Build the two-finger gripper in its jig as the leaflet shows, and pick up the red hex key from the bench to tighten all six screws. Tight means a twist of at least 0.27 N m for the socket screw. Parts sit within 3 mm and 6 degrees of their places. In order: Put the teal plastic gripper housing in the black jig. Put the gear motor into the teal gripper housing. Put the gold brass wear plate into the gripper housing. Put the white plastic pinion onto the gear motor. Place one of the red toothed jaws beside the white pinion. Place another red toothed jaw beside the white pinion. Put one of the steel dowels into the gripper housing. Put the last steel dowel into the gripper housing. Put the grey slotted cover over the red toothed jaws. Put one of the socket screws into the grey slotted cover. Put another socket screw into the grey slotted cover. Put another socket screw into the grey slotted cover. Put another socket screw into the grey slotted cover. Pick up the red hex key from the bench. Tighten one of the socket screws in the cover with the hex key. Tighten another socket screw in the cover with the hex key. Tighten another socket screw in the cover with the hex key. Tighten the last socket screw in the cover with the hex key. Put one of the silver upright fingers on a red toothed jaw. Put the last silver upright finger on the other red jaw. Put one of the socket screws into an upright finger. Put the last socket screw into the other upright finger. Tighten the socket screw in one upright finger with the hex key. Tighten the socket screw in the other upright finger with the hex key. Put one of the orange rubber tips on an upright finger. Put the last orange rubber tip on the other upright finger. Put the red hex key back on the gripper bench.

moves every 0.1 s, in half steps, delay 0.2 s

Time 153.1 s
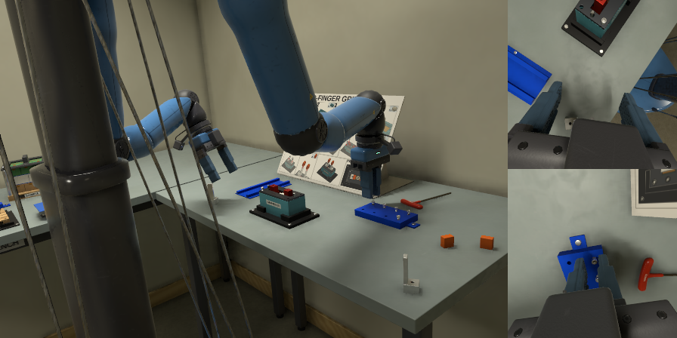C517 R566602512500600500580500560018e518540448 L470586540538590479452500412080e412547482

R500510500
R500506500
hold
hold
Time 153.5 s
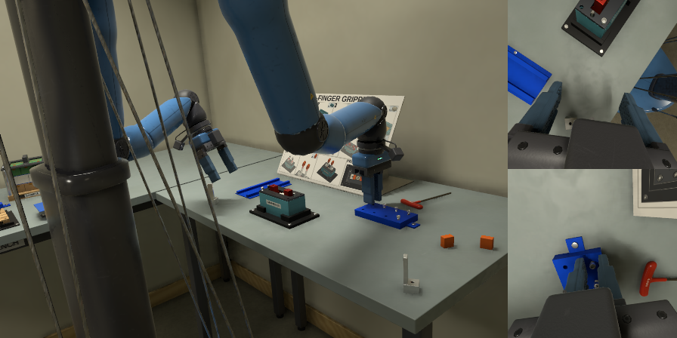C517 R566605512500600500580500560018e518540448 L470586540538590479452500412080e412547482

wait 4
R498500501500500500495
hold
hold
R499500498
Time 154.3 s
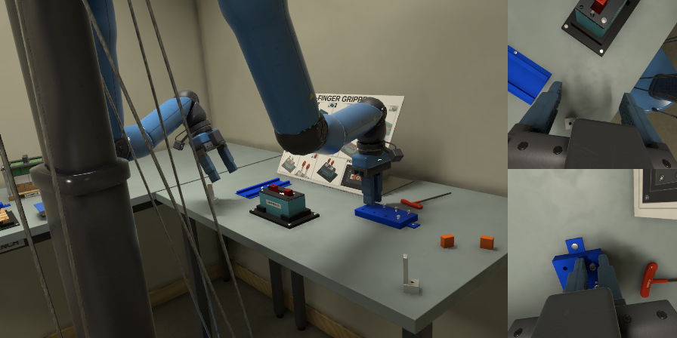C517 R566605512500600500580500560014e518540448 L470586540538590479452500412080e412547482

hold
hold
hold
R500500500500500500487
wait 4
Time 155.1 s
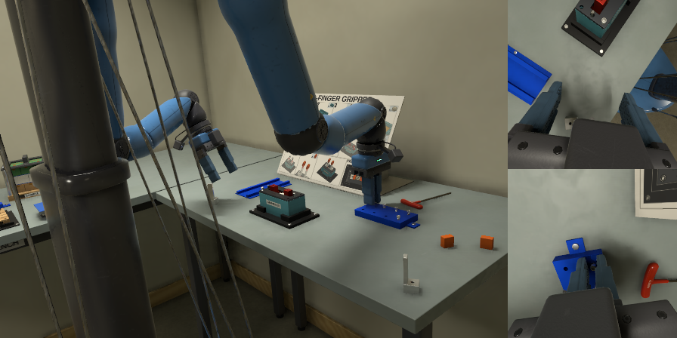C517 R566605512500600500580500560013e518540448 L470586540538590479452500412080e412547482

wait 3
R500496500
R500492500
R500490500
R500486500
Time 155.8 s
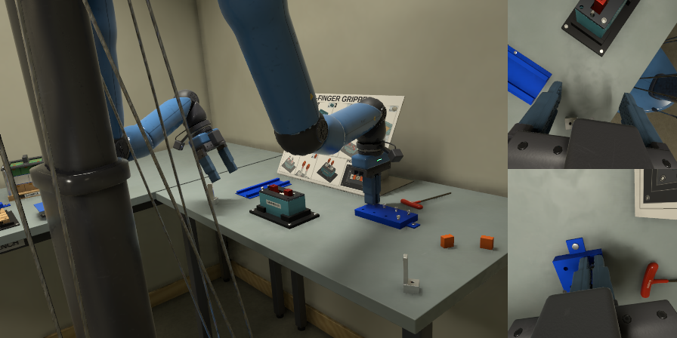C517 R566605512500600500580500560008e518540448 L470586540538590479452500412080e412547482

R497476500
R491464502
R485444504
R477432506
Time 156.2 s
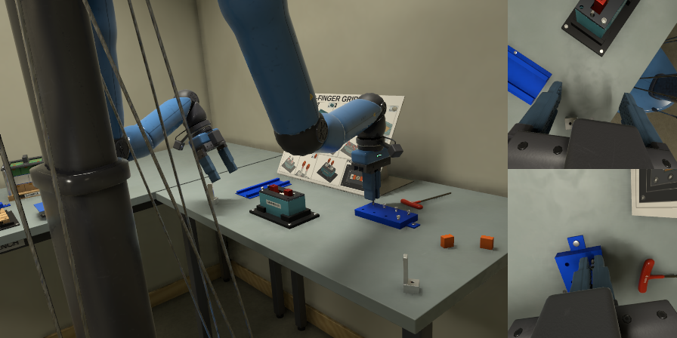C517 R565600512500600500580500560008e517541447 L470586540538590479452500412080e412547482

R461442512
R446460519
R431480524498500501500
R421492527
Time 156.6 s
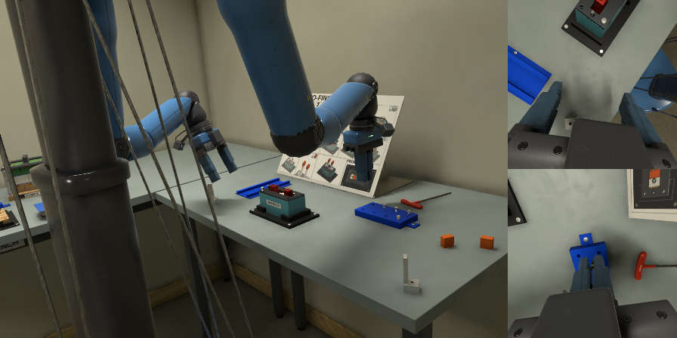C517 R560589513501600501580499560008e516541447 L470586540538590479452500412080e412547482

R418498527
R419498528
R418496527
R418496527
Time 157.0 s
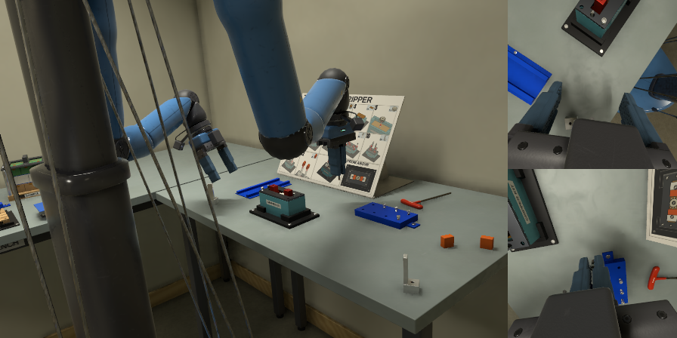C517 R541586520501600500580500560008e509542448 L470586540538590479452500412080e412547482

R418498527
R418498527
R419496528
R424498527
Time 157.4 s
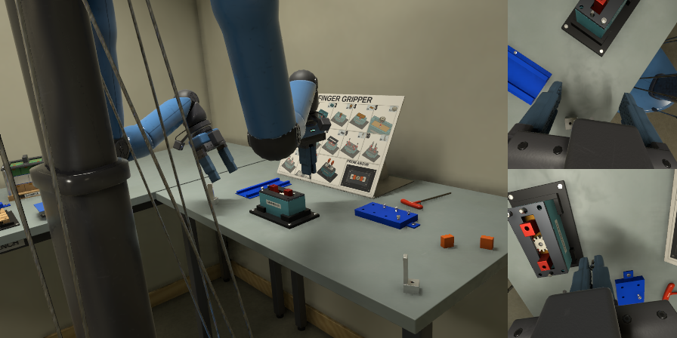C517 R525585525501600500580500560008e505542449 L470586540538590479452500412080e412547482

R435504523
R449508517
R466512510
R481516505
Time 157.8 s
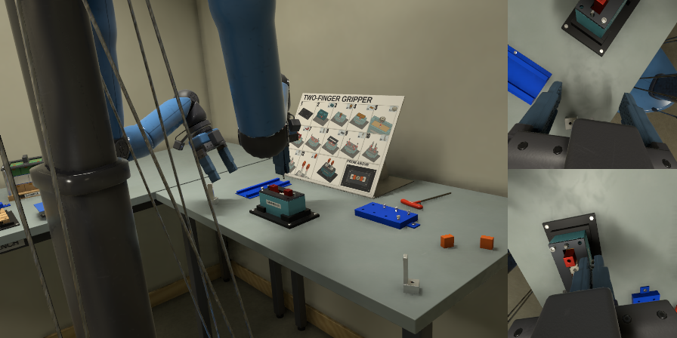C517 R509585531501600500580500560008e500541453 L470586540538590479452500412080e412547482

R491514502
R497510503
R498508501
R500506500
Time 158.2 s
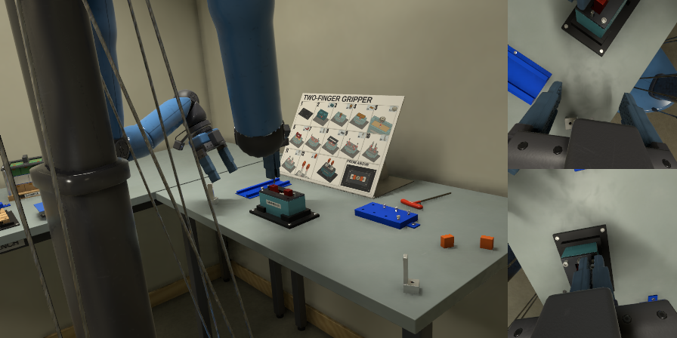C517 R504589533500600500580500560008e499541454 L470586540538590479452500412080e412547482

hold
R502502499
hold
hold
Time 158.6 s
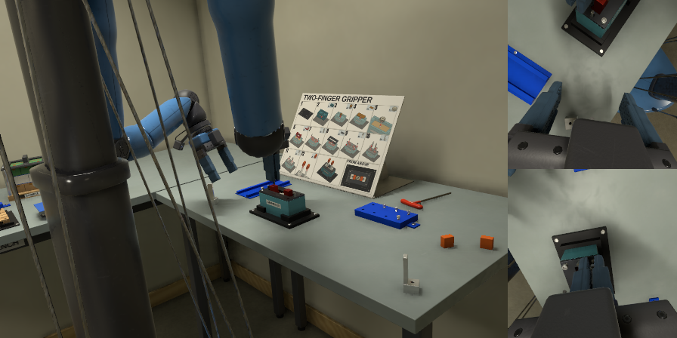C517 R503590533500600500580500560008e499541453 L470586540538590479452500412080e412547482

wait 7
R499498498
hold
R499502498
R499504498
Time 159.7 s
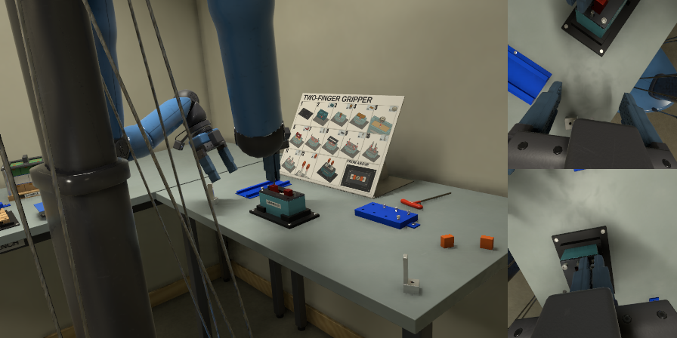C517 R504590533500600500580500560008e499541453 L470586540538590479452500412080e412547482

R500504500
R500504500
R500504500
R500504500
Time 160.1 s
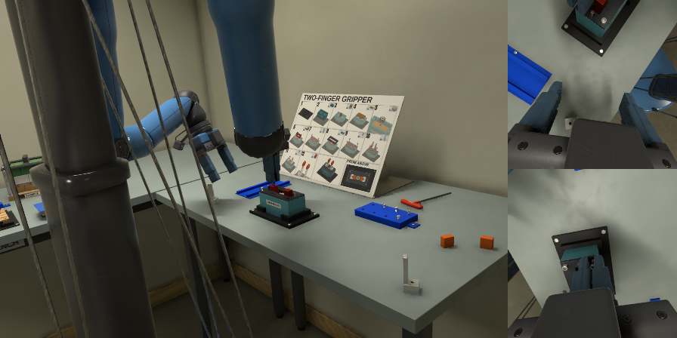C517 R503591532500600500580500560008e498541453 L470586540538590479452500412080e412547482

R500504500
R500504500
R500504500
R500504500
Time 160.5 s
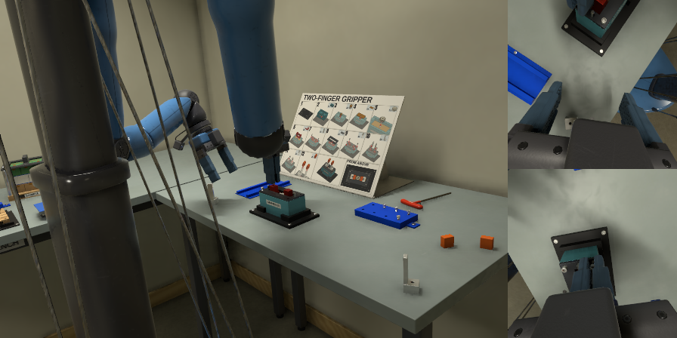C517 R503592533500600500580500560008e499541453 L470586540538590479452500412080e412547482

R500504500
R500506500
R500506500
R500504500
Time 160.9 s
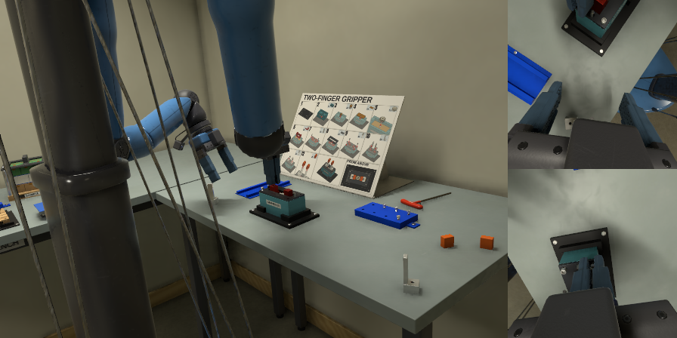C517 R503593533500600500580500560008e499541453 L470586540538590479452500412080e412547482

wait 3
R499500498
hold
hold
R499500498500500500514
R500500500500500500505
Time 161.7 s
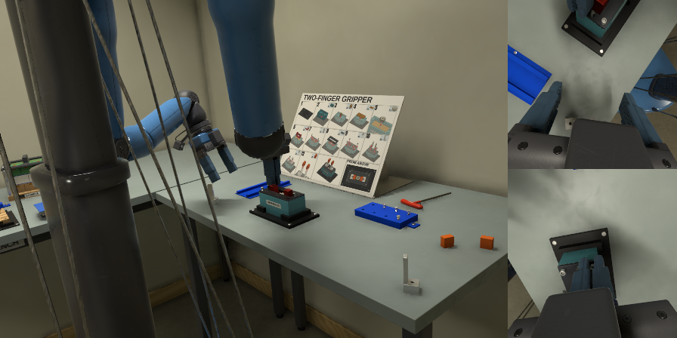C517 R504594533500600500580500560007e499541453 L470586540538590479452500412080e412547482

hold
hold
hold
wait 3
R500496500
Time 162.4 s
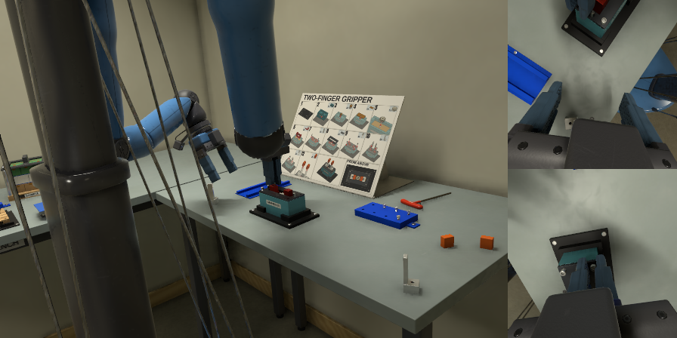C517 R503594533500600500580500560012e499541453 L470586540538590479452500412080e412547482

R500492500
R500488500
R500484500
R499480498
R503478497500500500504
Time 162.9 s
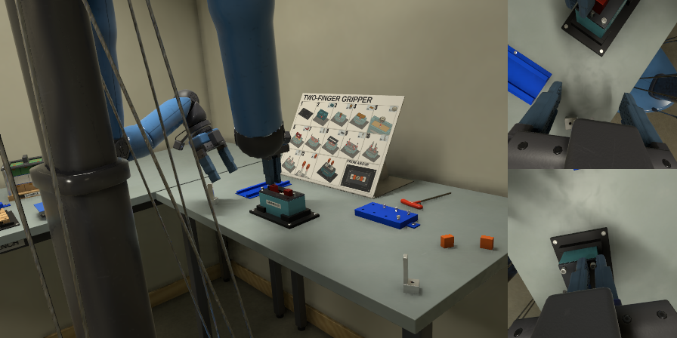C517 R504592533500600500580500560012e499541453 L470586540538590479452500412080e412547482

R518476490
R534476482
R554488474
R570500468
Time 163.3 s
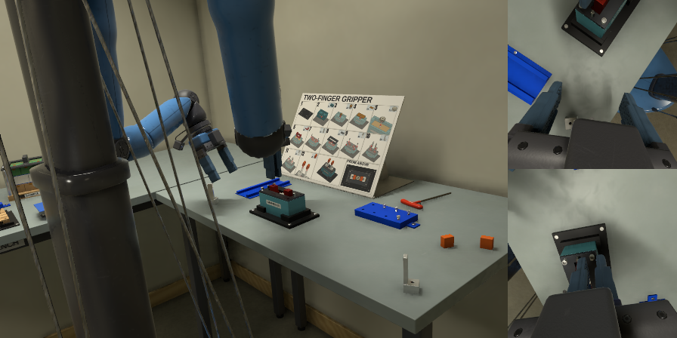C517 R505587532500600500580500560012e499541453 L470586540538590479452500412080e412547482

R578506466
R578510466
R580510468
R580512468
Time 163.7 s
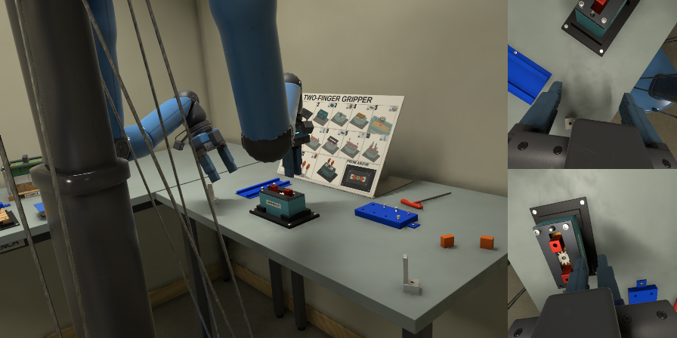C517 R522587524499600500580500560016e504543447 L470586540538590479452500412080e412547482

R580512468
R580514468499500498504
R581512466
R581512466
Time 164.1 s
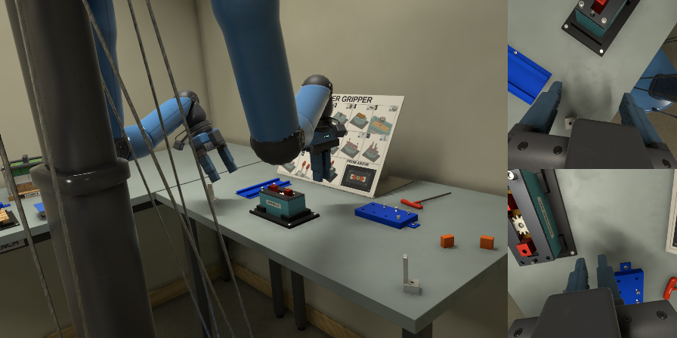C517 R537589518499600500580501560016e507543445 L470586540538590479452500412080e412547482

R580512468
R577512467
R571514470
R565518475
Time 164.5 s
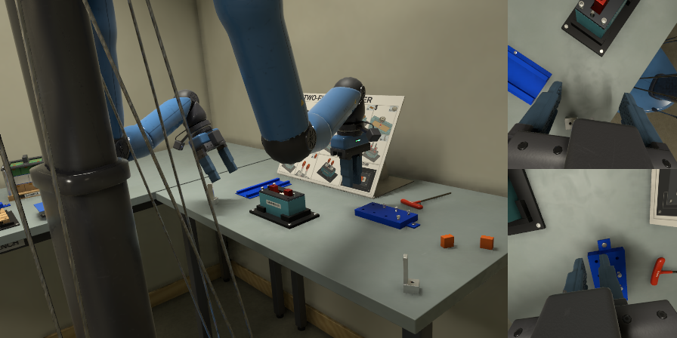C517 R557592509499600500580501560020e514542444 L470586540538590479452500412080e412547482

R546524483
R528530490502500499503
R518530493
R512528495
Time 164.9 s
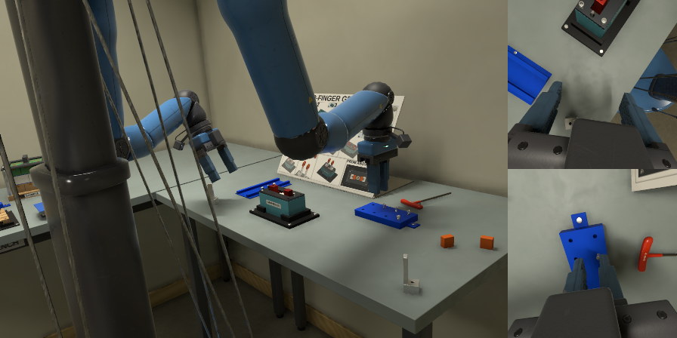C517 R569596505499600499580501560020e518541444 L470586540538590479452500412080e412547482

R506522498499500498496
R503518497
R500514500
R500510500500500500506
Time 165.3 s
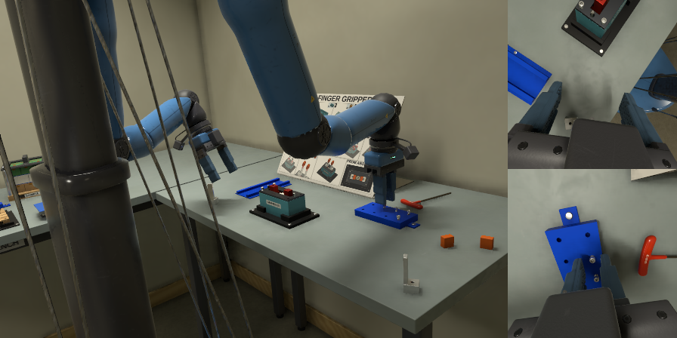C517 R572603504500600500580500560023e519541444 L470586540538590479452500412080e412547482

R500506500
hold
hold
hold
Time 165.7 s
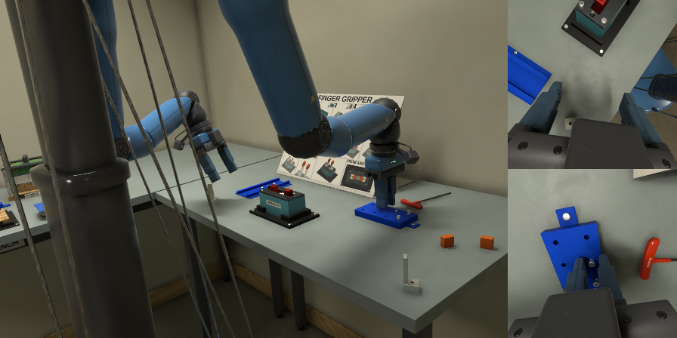C517 R572605504500600499580500560019e519541444 L470586540538590479452500412080e412547482

hold
hold
hold
R499500498500500500494
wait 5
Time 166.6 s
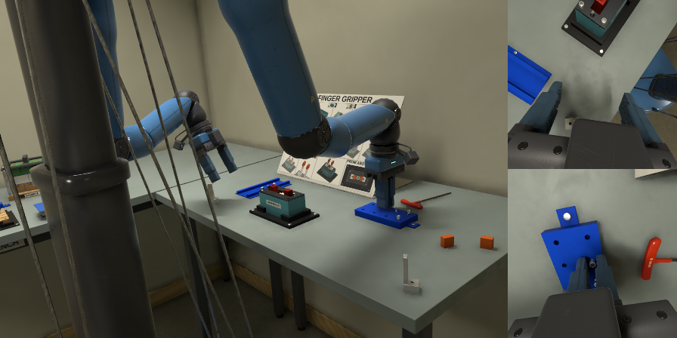C517 R572605503500600499580500560013e519541444 L470586540538590479452500412080e412547482

R500498500500500500487
hold
hold
hold
hold
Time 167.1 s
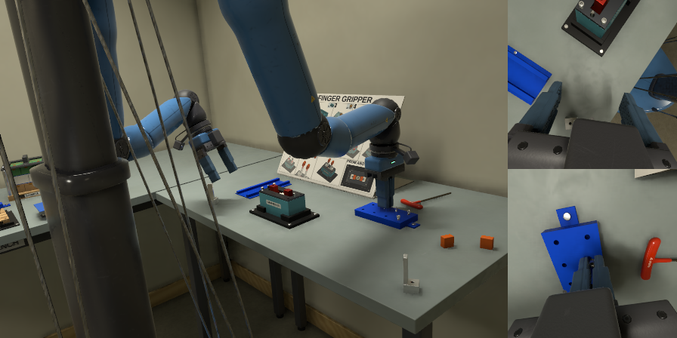C517 R572605503500600499580500560007e519541444 L470586540538590479452500412080e412547482

hold
R500498500
R500494500
R500490500
R497486500
R496474501
R493462501
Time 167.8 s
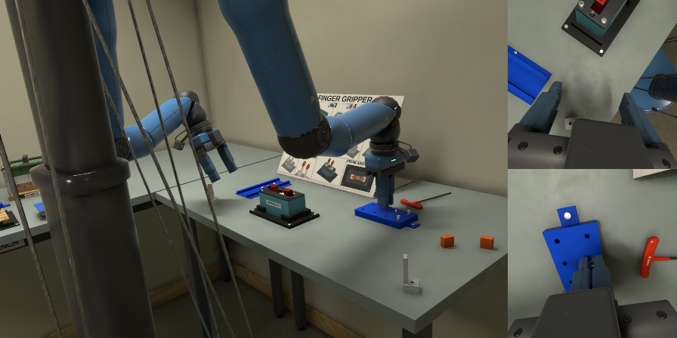C517 R572604503500600499580500560007e519541444 L470586540538590479452500412080e412547482

R483446501
R470436502
R454448504
R437466508
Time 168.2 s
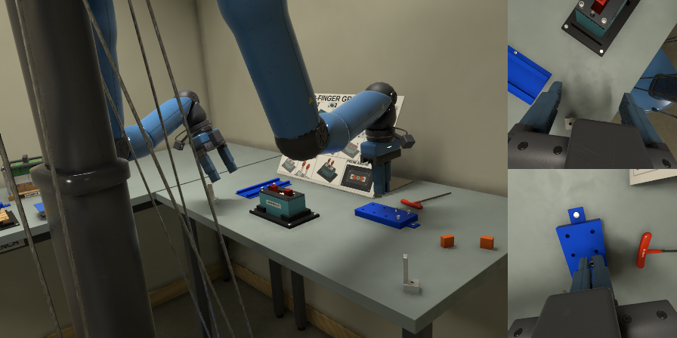C517 R569594504501600500580500560007e517542443 L470586540538590479452500412080e412547482

R422482510
R415492511
R412496510
R412496510
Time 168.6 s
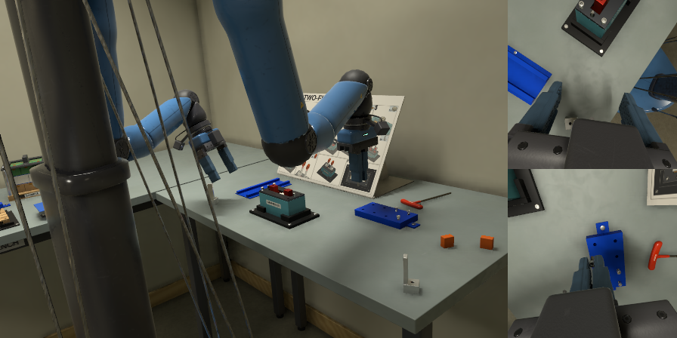C517 R554587506501600499580500560007e512544441 L470586540538590479452500412080e412547482

R412496510
R415498511
R422500510
R432502509
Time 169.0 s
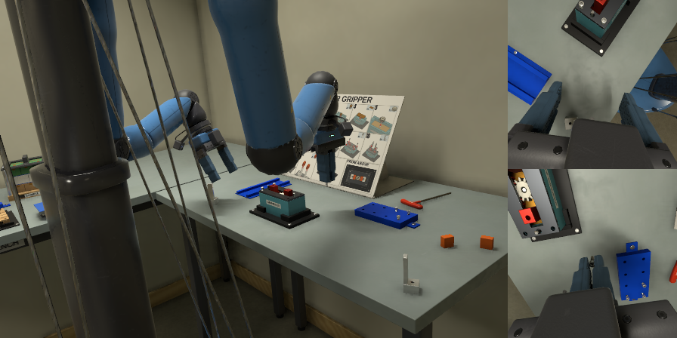C517 R532586508501600499580500560007e503546436 L470586540538590479452500412080e412547482

R451508507
R471512503
R486510502
R496508501
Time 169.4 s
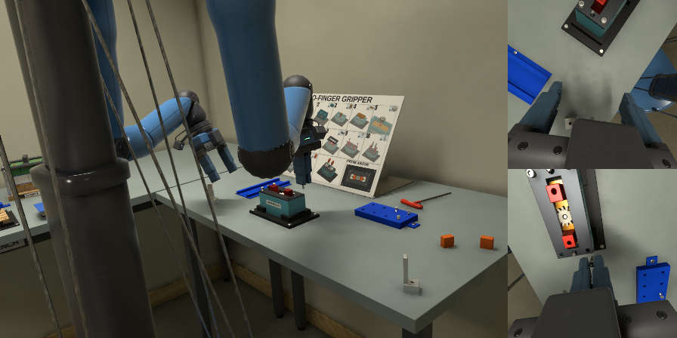C517 R522587510500600499580500560007e501546435 L470586540538590479452500412080e412547482

R498508501
R500508500
hold
R500502500
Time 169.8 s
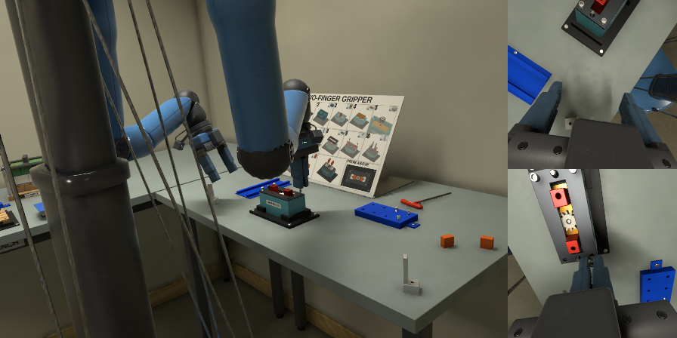C517 R521589510500600499580500560007e500546434 L470586540538590479452500412080e412547482

hold
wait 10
R499502498
hold
R500504500
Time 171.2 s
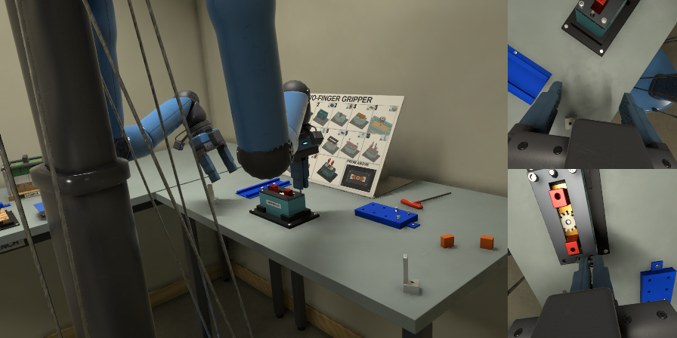C517 R521590510500600499580500560007e500546434 L470586540538590479452500412080e412547482

R500504500
R500504500
R500504500
R500504500
